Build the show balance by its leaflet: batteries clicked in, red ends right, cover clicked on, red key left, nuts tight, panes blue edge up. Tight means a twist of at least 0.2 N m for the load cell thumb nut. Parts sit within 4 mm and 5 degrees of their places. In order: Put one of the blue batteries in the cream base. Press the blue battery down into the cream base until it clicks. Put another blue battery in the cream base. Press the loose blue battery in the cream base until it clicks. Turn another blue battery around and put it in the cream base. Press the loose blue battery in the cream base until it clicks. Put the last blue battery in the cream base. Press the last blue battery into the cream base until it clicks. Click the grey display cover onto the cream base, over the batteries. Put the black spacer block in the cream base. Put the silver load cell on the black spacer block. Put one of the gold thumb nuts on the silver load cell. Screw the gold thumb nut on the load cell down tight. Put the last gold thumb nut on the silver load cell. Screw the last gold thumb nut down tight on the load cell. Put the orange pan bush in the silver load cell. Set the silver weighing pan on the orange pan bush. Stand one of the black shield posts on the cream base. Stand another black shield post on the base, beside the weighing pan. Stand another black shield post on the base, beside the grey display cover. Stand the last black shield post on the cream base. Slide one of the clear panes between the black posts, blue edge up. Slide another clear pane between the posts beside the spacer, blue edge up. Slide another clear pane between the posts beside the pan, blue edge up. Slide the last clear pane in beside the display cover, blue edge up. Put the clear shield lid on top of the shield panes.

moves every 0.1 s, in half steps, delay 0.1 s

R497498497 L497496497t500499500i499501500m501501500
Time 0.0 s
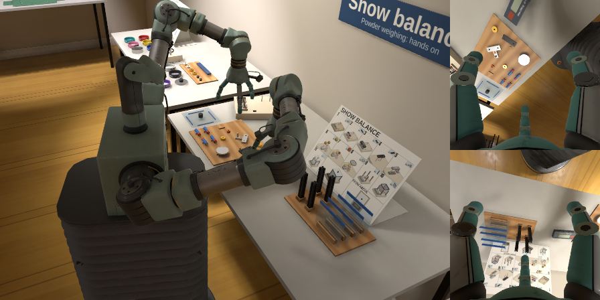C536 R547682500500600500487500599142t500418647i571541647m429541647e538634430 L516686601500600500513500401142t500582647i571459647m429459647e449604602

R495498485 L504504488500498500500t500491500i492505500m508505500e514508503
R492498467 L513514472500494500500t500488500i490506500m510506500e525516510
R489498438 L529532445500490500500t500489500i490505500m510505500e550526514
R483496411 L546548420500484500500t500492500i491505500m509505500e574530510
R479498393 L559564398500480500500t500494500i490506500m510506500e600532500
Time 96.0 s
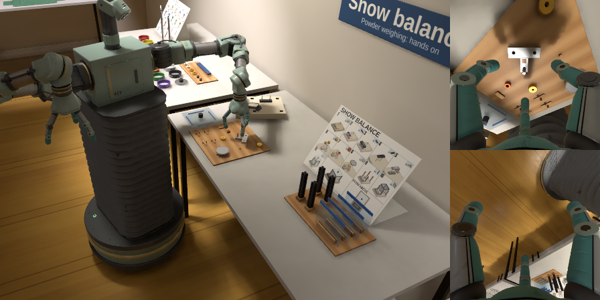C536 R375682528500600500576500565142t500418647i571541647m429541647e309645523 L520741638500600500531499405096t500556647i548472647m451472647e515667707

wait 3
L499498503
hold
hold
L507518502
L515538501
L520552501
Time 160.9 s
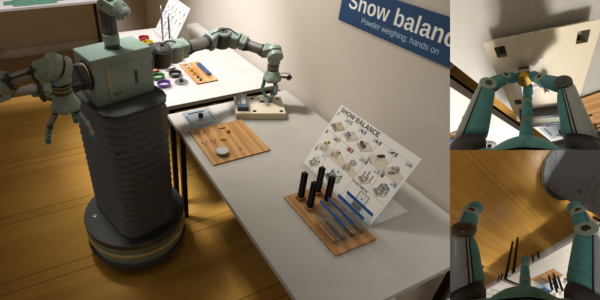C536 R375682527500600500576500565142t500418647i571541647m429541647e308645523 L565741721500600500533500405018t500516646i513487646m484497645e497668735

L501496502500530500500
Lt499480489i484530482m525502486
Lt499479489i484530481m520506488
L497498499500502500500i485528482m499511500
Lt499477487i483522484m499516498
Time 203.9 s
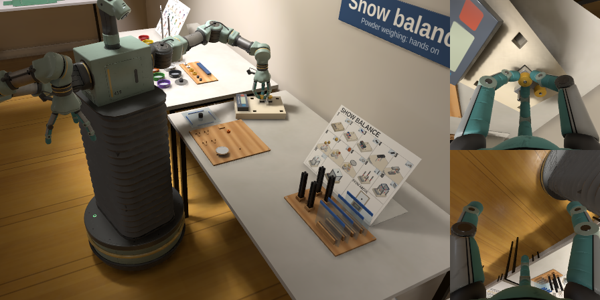C536 R375681528500600500576500565142t500418647i571541647m429541647e308644523 L554741720507600495538502592020t500518646i515490646m484494646e486664745

L497498499510636492500i493508497m509500497
L497500499510638492500i494511496m510498497
L497498499510638492500t500495498i495510497m508499497e503494497
L498498501510638492500t500494498i494510496m508500497
L499498503510636492500i495513496
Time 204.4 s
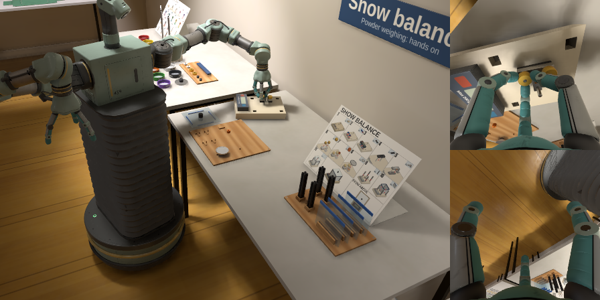C536 R375682527500600500576500565142t500418647i571541647m429541647e308644523 L554741720506600494599495516020t500519647i513485647m486492646e486662745

L501498504510636492500t500492497m505500498e501496497
L501496504509638490500t500493497i498517496
L504496505509638490500m502500499
L504496505509638490500e500498500
L503496503509636490500t500491496i505516498
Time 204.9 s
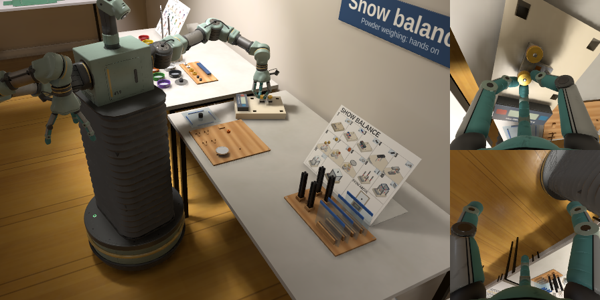C536 R375682527500600500576500565142t500418647i571541647m429541647e308644523 L553741720506600495566492425018t500519647i507485645m488491645e486661744

L504496501507636491500t500492497m502501499
L504496501508638493500
L504496499508638493500e505500496
L506496498509638490500
L503496497507636491500
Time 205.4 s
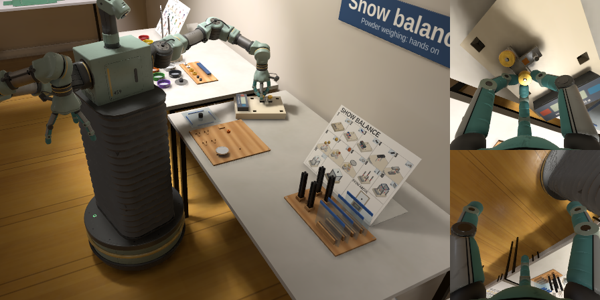C536 R375682528500600500576500565142t500418647i571541647m429541647e309644523 L553741721506600495471497404018t500519647i510486645m488491645e486660744

L502496495507636491500
L502496495508634493500e503498497
L502496493508618493500i500514497m502502499
L500496494506596494500
L499496492503560497500
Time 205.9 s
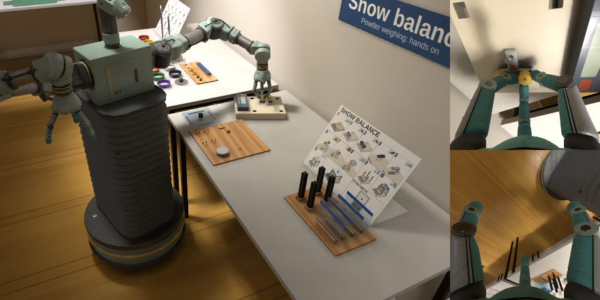C536 R375682528500600500576500565142t500418647i571541647m429541647e309644523 L554741721507600495407505464019t500519647i511486646m488491645e487659744

hold
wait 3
Lt500494498i497507498m501502500
Lt500498499i500504499m500501500
Lt500501500i501500500m499500500
L498498494t500502500i503500500m499499499
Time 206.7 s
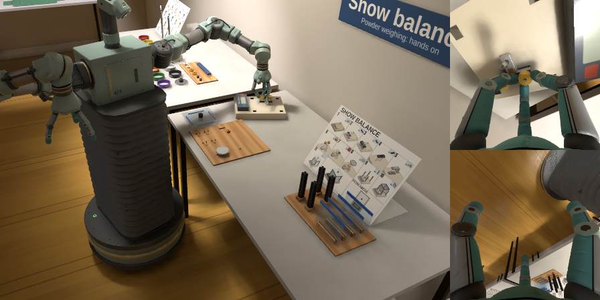C536 R375682528500600500576500565142t500418647i571541647m429541647e308644523 L554741721506600495403505477020t500519647i510485646m487491646e487659744

Lt500503500i504499500m498498499
Lt500503500m499499499
Lt500502500
hold
L496496501500496500500
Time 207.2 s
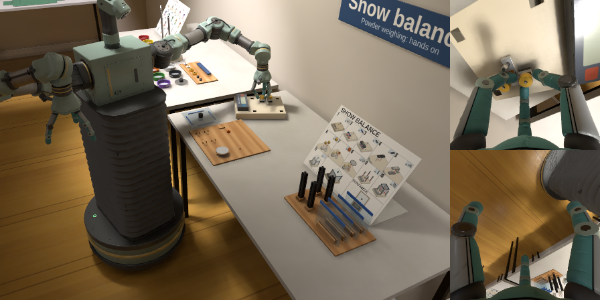C536 R375682528500600500576500565142t500418647i571541647m429541647e308644523 L554741720506600495403505477027t500523647i514484646m483489645e487659743

L496492501498470501500m500499500
L498486501496438501500
L498484501493402505500e495504504
L498486501491378505500e497506503
L498490501490364508500m500501500e497510503
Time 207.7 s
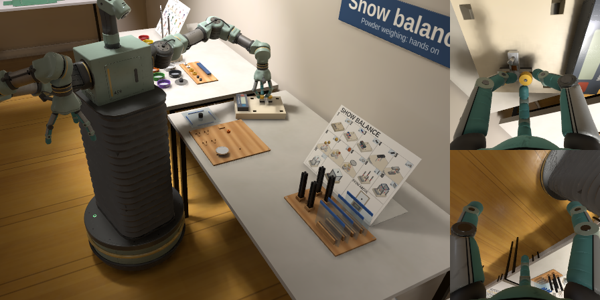C536 R375682528500600500576500565142t500418647i571541647m429541647e308644523 L554739720507600495425502434028t500523647i515484646m483488645e486659744

L498494501490360508500i502501500
L497496499490358508500i504503501m498501501
L497498499492358507500m498500501
L497496499492358507500i503503500m498500501e500506500
L498496501491358505500i502502500
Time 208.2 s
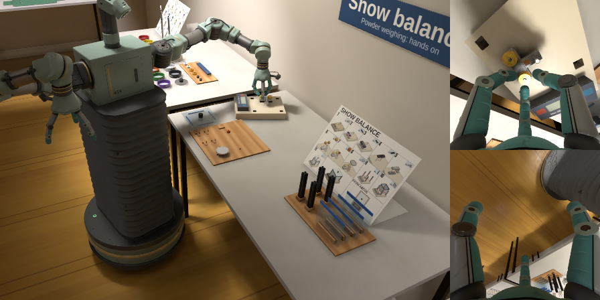C536 R375682528500600500576500565142t500418647i571541647m429541647e308644523 L554739720506600495520494402029t500523647i518487647m482489646e486660744

L498496501489358506500m499500501
L496496501489358506500e499508503
L496496501490358508500m499500500
L498496501490358508500
L498496501490360508500e502508499
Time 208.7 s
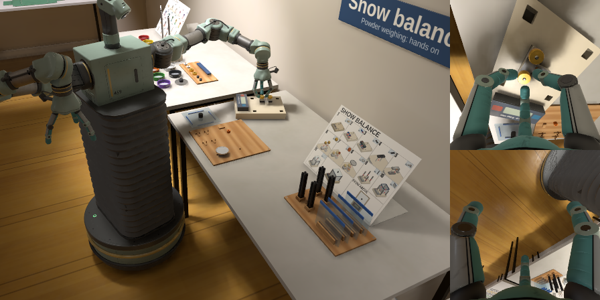C536 R375682528500600500576500565142t500418647i571541647m429541647e308644523 L554739720507600495595492470030t500523647i519489646m480489647e486661745

L497498499492360507500
L497498499492358507500
L497496499490358508500e499512503
L498496501490358508500
L498496501490358508500
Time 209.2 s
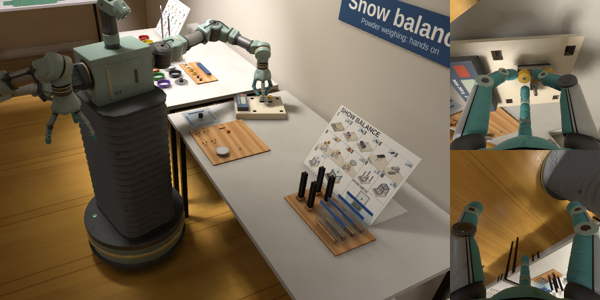C536 R375681528500600500576500565142t500418647i571541647m429541647e308644523 L554739720507600494574499567030t500523647i519489646m480489646e485663745

L498498501492358507500
L497496499492358507500e500508500
L497496499492358507500
L496498501489358506500
L496500501489358506500e501510502
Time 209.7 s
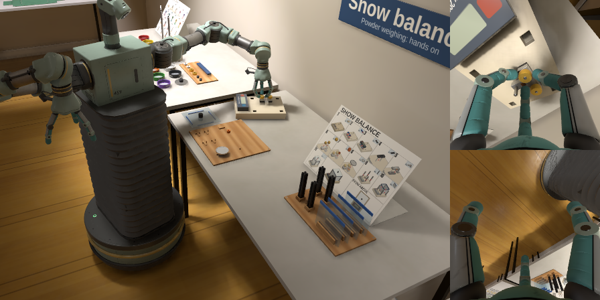C536 R375682527500600500576500565142t500418647i571541647m429541647e308644523 L554739720507600495478506597030t500523647i519489646m480489646e485664745

L498504501489362506500
L498506501492378507500
L498508501493402505500t500495500i497502500m503502500e506510498
L497504499497438503500t500494500i496503500m504502500e502510499
L497502499498470501500t500494500m504502500
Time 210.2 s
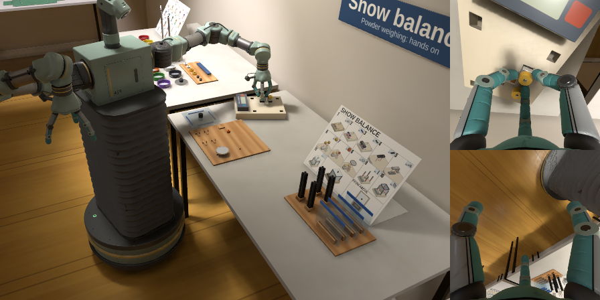C536 R375682528500600500576500565142t500418647i571541647m429541647e308644523 L554741720507600495413508549025t500520647i517490647m482490646e485666746

Lt500499499i496502500m504502500
Lt500496498i497502498m503502498
Lt500492496i493504496m507504496
L498498501500506500500i493504496
L498496501501532497500
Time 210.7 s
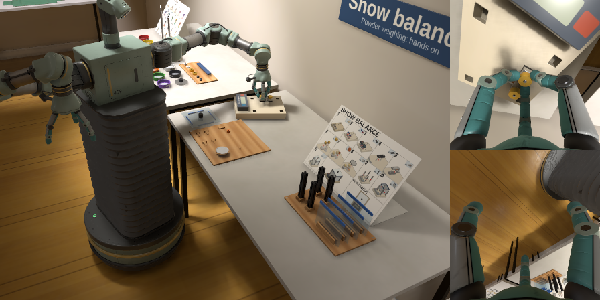C536 R375682528500600500576500565142t500418647i571541647m429541647e308644523 L554741720507600495412508546020t500519646i515491646m485491646e485667746

L498496501503564497500
L497496499506600494500
L497496499508624493500i494505496e505492496
L498496501510638492500
L498496501510644492500t500494498i496505498m505501498e505494496
